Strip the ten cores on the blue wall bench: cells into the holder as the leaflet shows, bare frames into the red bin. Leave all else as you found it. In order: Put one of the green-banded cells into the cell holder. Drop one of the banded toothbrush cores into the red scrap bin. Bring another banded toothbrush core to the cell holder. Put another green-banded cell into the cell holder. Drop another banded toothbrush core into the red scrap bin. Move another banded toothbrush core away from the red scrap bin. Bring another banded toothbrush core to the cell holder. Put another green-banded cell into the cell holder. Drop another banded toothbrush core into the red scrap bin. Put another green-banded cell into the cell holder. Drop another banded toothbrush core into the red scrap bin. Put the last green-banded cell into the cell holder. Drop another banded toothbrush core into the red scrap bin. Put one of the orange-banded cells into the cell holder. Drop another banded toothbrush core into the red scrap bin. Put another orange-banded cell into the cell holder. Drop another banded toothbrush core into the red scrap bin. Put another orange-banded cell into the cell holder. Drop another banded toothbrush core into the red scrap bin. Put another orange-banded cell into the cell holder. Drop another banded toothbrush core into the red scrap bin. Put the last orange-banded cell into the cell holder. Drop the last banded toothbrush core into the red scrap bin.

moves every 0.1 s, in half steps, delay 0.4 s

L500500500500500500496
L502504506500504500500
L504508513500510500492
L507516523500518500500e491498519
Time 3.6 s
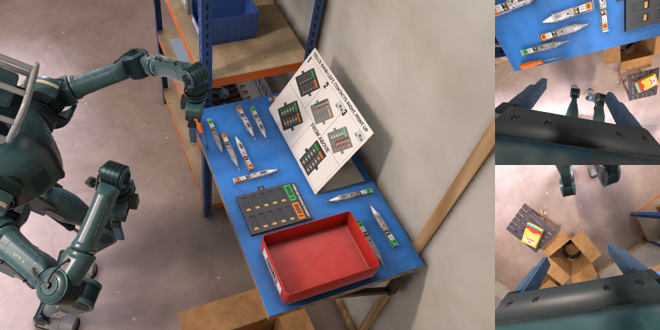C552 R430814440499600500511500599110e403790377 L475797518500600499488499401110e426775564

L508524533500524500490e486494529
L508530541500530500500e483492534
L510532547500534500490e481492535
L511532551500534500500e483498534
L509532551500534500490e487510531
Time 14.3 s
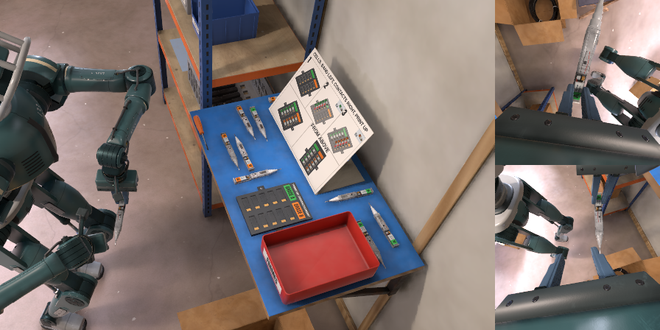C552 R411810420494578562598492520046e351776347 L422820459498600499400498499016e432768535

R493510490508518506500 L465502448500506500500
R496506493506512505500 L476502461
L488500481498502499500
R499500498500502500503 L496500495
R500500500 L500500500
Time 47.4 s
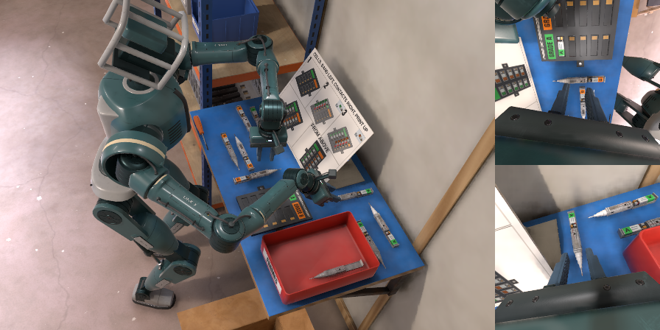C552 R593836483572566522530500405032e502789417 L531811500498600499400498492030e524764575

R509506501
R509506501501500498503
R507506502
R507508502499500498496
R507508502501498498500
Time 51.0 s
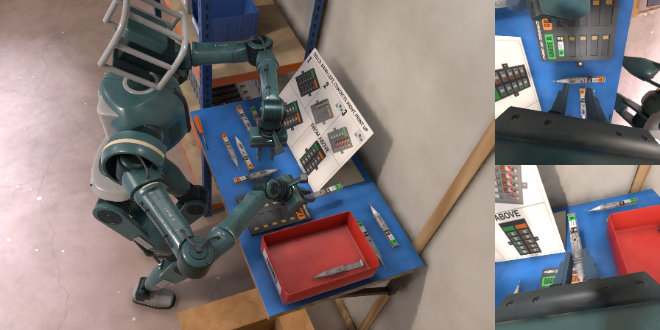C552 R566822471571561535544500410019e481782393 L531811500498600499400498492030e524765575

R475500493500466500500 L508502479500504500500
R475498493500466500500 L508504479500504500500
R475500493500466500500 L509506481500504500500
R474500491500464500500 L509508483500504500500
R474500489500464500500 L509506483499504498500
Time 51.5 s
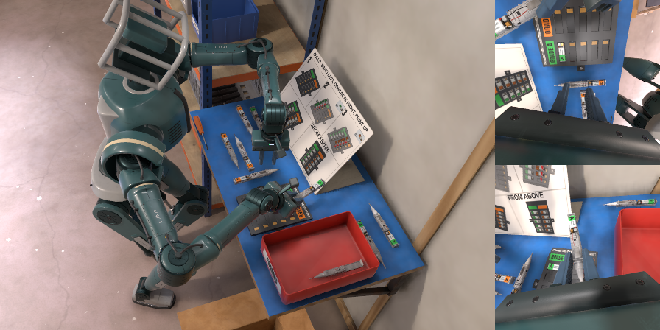C552 R557821468558561554568500427019e471778387 L534812496498600499400498495030e524765570

R472500490500464500500 L509504483499504498503
R472500492500464500500 L511502480500504500500
R473498494500464500500e500502500 L511504480500504500496
R474500491500466500500e504498501 L511504480500504500500
R474500491500466500500e507502502 L511504480500504500500
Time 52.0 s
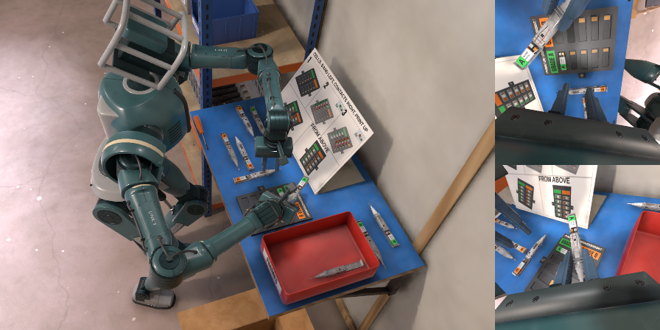C552 R550821466538561569588500452019e467779385 L536813491499600499400499498033e524766565

R474500491502466499500 L509502481500504500500
R476500491502470499500 L509500483499504498500
R481502491500476500500 L507502488
R486502494500482500500 L506504492500502500500
L503502495
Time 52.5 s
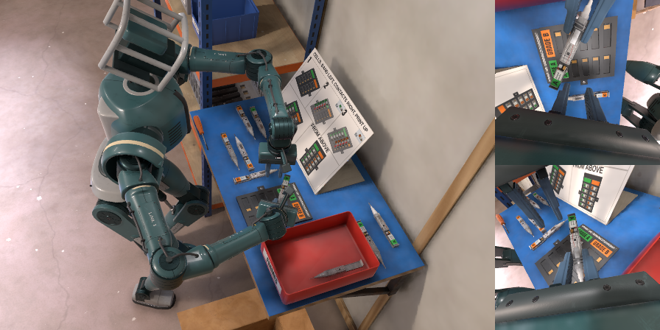C552 R544820464516561577598500479019e468780386 L539814486498600499400498502029e524767560

R498500499
hold
hold
L500502500500500500503
L500506500
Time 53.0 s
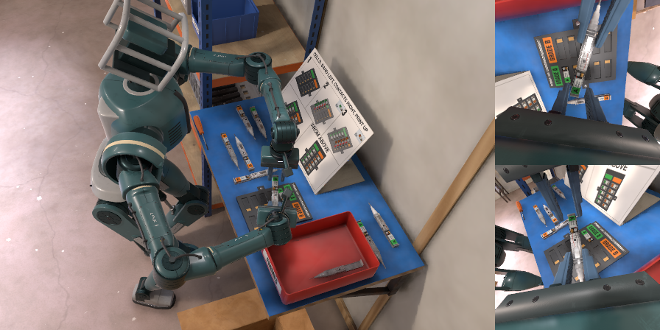C552 R540821463504561579600500495019e470781386 L540815484498600499400498504029e523767556

L501512502500502500495
L499514502500502500494
L500516500
L502516499
L501512498
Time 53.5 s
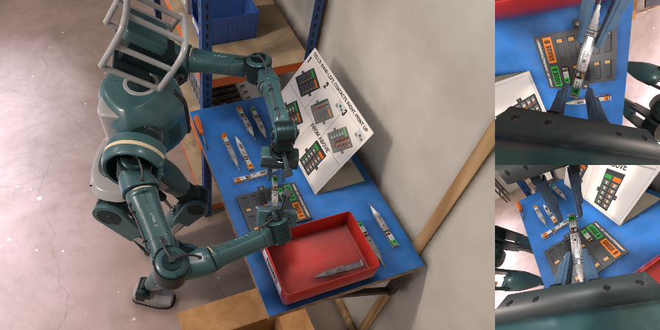C552 R540821462504561579600500495019e469781386 L540816484498600499400498504031e523768556

L500508500
L500504500
L500502500
L500500500500502500474
Le500492500
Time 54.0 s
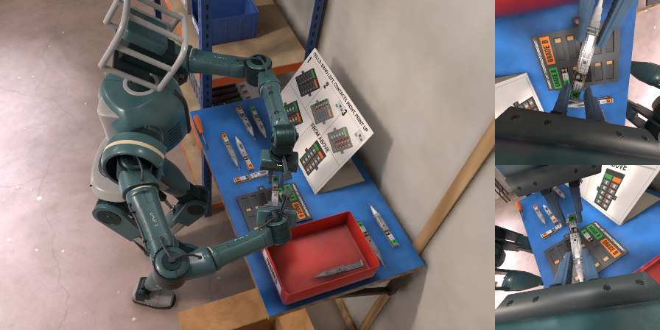C552 R540821462504561579600500495019e469781386 L540819484498600499400498505026e523770556

L500500500500500500500
hold
hold
hold
L500498500500500500514
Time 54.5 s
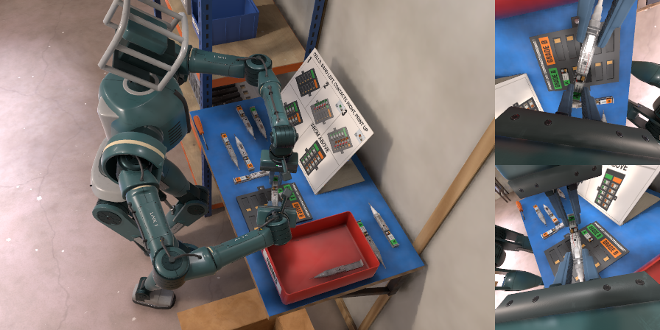C552 R540820462504561580600500495019e469781386 L540819484498600499400498505016e523769556

L500500500500500500506
hold
L500500500
hold
L499502498
L499504498
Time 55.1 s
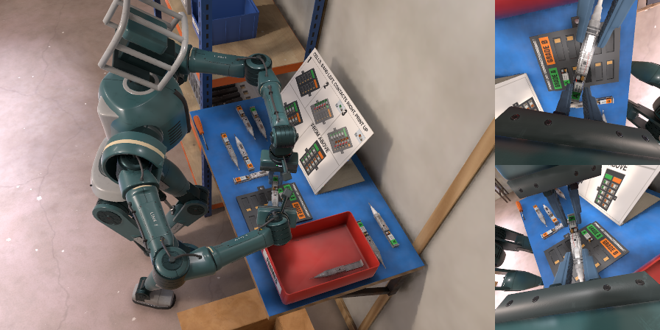C552 R540821462504561579600500495019e469781386 L540819484498600499400498505021e523769556

hold
L500502500
hold
L500500500500500500479
hold
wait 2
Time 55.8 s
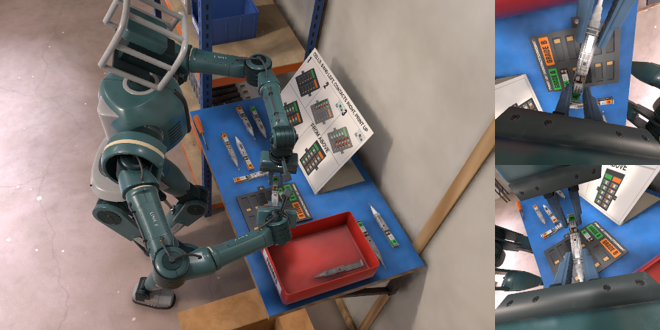C552 R540821462504561579600500495019e469780386 L540820483498600500400498505021e523769556

hold
hold
R500500500500500500515
R500500500500500500511
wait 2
R501502504498500501500
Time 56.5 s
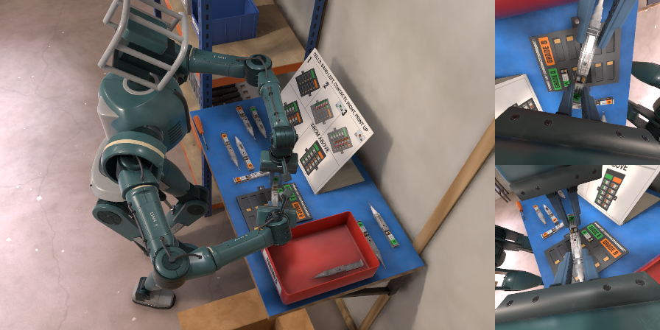C552 R540821462503561579600500495020e470781387 L540820483498600500400499505015e523769556

R502502512
R503504522498500499500
R501504531496500499500
R501506537494500500500
R504510541
